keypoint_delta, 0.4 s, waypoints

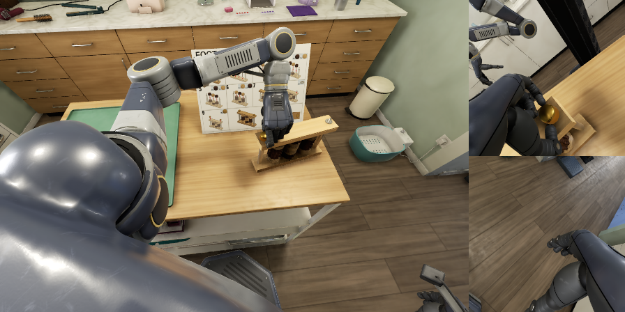R 409 557 -50, -19 98 -8, 91 21 35, 96, tips 15 -12 123, 21 106 124, 4 106 125, -13 107 122, -28 104 102. L 95 430 358, -1 100 0, -7 0 100, 20, tips 17 -22 106, 17 -71 108, 7 -43 74, -10 -40 66, -21 -40 58. Base. Head 33 56. Camera 1445, 0 83 56, 100 0 0

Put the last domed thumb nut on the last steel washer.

R500500500499500500499500500 L492467502500500504500500495t500500500i501500501m500500500r500499500l500500500 B500500500 E500500
